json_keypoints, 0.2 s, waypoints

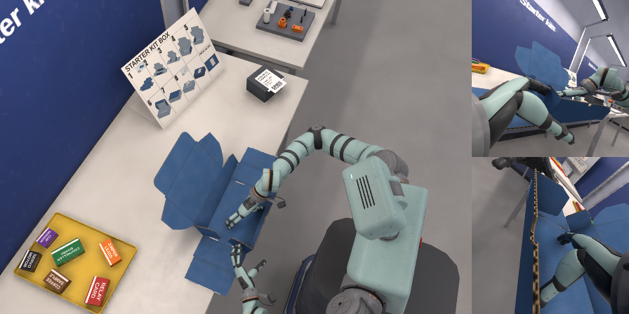R 493 -7 798, 2 2 -100, 58 82 2, 81, tips 14 -31 88, 18 110 90, 3 111 91. L 422 125 853, -1 -98 -22, -94 8 -33, 81, tips 13 11 103, 18 -89 104, 4 -90 105. Base. Camera 321 509 2137, 19 -47 -86, -92 -38 0
{"right": {"points": [490.4, -9.2, 917.6, 463.6, -48.4, 796.5, 521.8, 33.7, 798.9], "thumb": [14.5, -31.4, 88.4], "index": [18.2, 110.3, 89.8], "middle": [3.4, 110.5, 90.8]}, "left": {"points": [422.7, 242.4, 879.7, 374.2, 129.6, 836.5, 468.8, 121.2, 869.7], "thumb": [12.7, 10.6, 103.2], "index": [17.7, -88.7, 104.4], "middle": [3.6, -89.9, 105.3]}, "base": [0.0, 0.0, 0.000]}

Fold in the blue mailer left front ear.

{"right": {"points": [491.9, -8.2, 910.1, 463.3, -48.6, 789.7, 521.8, 33.3, 790.4], "thumb": [17.0, -27.6, 91.7], "middle": [2.4, 103.8, 94.9]}, "left": {"points": [418.2, 224.6, 879.4, 370.0, 111.9, 835.6, 464.4, 103.4, 869.4], "thumb": [13.3, 10.5, 103.0], "index": [18.0, -88.7, 104.3], "middle": [3.6, -91.1, 104.5]}}
